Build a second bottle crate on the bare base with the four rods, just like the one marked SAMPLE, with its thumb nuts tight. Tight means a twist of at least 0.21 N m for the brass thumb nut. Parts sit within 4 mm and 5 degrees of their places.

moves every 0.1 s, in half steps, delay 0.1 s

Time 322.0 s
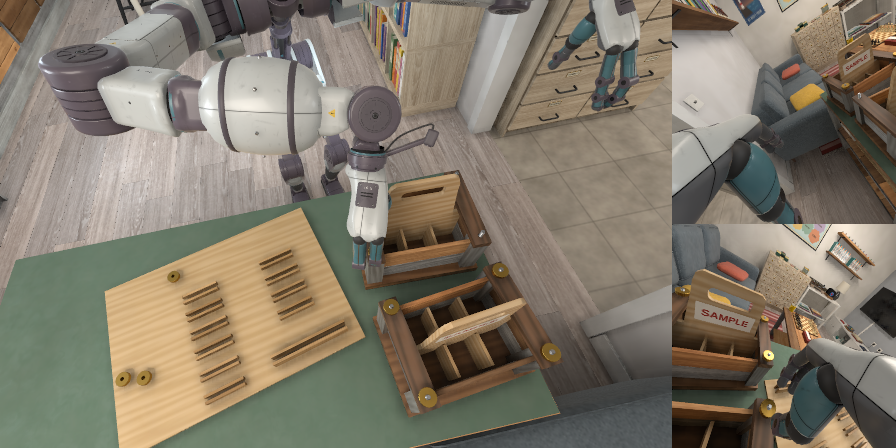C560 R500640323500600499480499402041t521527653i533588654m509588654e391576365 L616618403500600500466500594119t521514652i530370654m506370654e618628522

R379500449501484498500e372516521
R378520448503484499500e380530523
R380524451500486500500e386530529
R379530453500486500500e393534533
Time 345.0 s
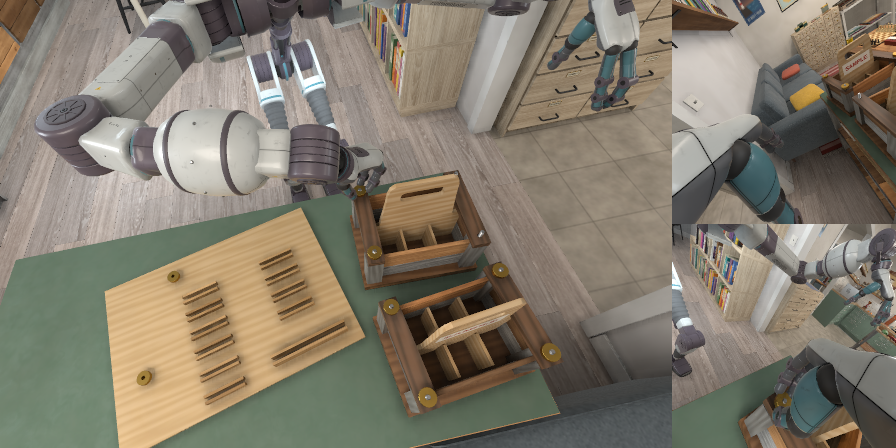C560 R499650364500600501580499560018t521537653i534573653m509577654e372600364 L616618403500600500466500594119t521514652i530370654m506370654e618628521

R499494506503572495500e440456523
R499494506502568497500
R500496507501564498500
R499496506500560500500
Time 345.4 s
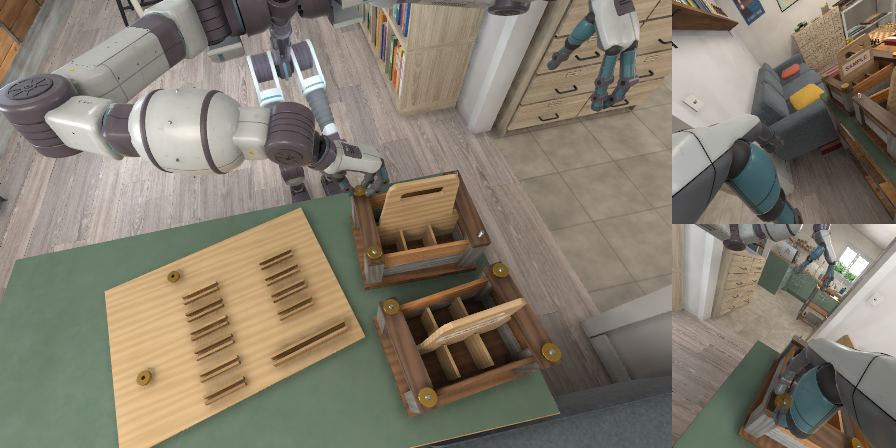C560 R499650364502600501599497511018t520537653i534573653m509577654e360591368 L616618403500600500466500594119t521514652i530370654m506370654e618628521

R500496504500558500500t505530489
R501496503498558499500e501454510
R502494501498560499500
R503494499498564499500
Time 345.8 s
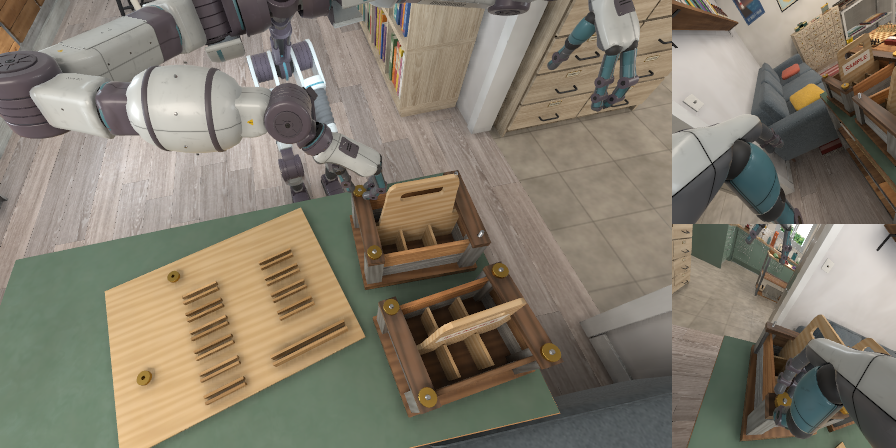C560 R499650364503600500595497468017t521537652i534573654m509577654e358581371 L616618403500600500466500594119t521514652i530370654m506370654e618628521

R504494498498568499500e533474496
R504492498497572498500
R503494499497576501500t504529489i497488495m499483492e560472488
R500494500499578502500
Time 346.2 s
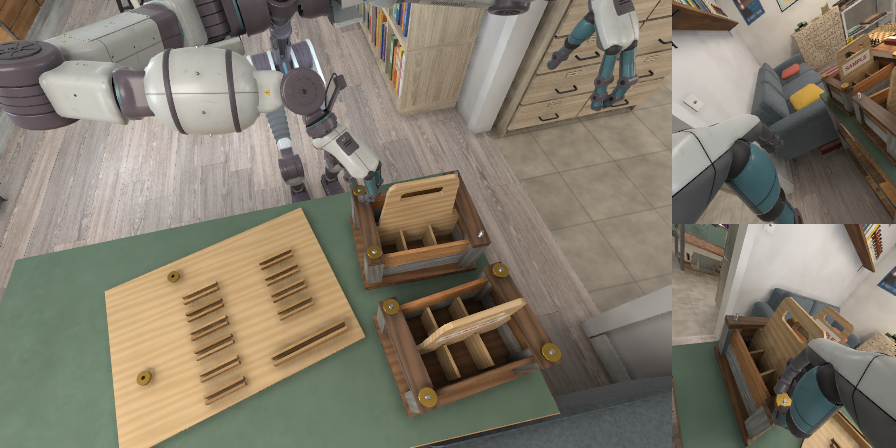C560 R499650364503600498566497425018t522537653i534573654m509577654e364577370 L616618403500600500466500594119t521514652i530370654m506370654e618628521

R499496502498578503500e585466489
R500496504498578503500
R500496504500578504500e599476493
R500498504500578504500t502516495i498492497m500490496
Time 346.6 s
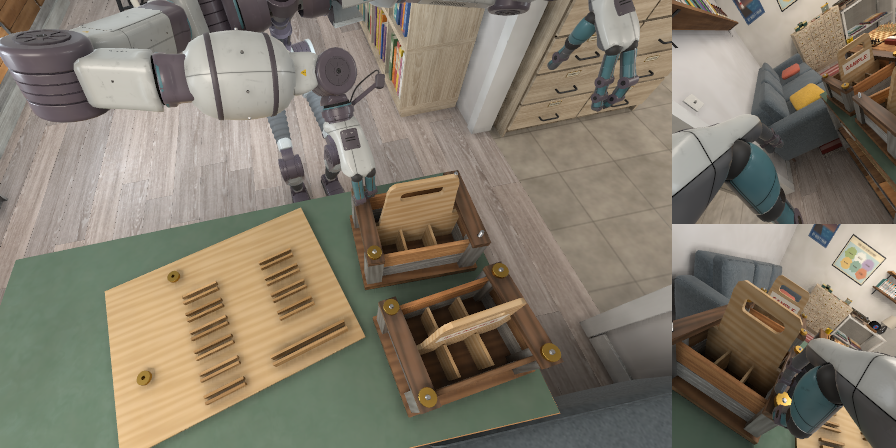C560 R499650364502600498514497401017t522538652i534575654m508577654e381571368 L616618403500600500466500594119t521514652i530370654m506370654e618628521

R501498505500578504500t500501500i500499500m500499500e596486498
R501498505501564503500t499499500i500499500m500501500
R502500504503534502500t499499500i500499500
R500502500t500499500i499500499m500499499
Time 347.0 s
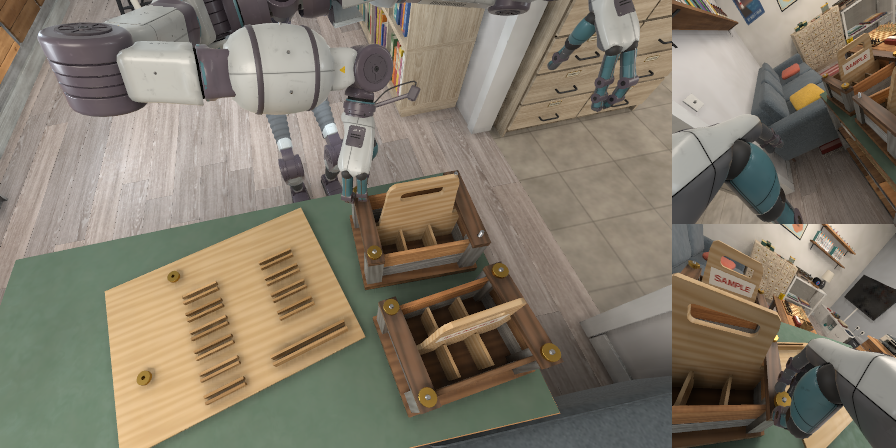C560 R499650364500600498465498406021t522537653i535577654m508580655e399569367 L616618403500600500466500594119t521514652i530370654m506370654e617628521

R500502500502502501500t500498500m500499499
R499502502t500495500i499504499m500502499
Rt500491500i500510500m500508499
Ri499512500m501510499
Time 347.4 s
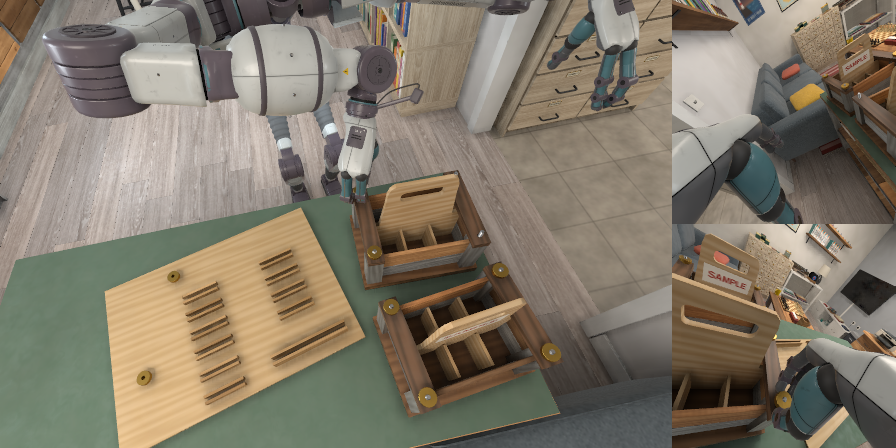C560 R499650364500600500463499407027t522533653i534579654m508581654e400570367 L616618403500600500466500594119t521514652i530370654m506370654e617628521

R500500500t500496501i500509501m501507500
Ri500503501m500502501
R500500500500472500500i500499501m500499501
R498498503499428502500e429498503
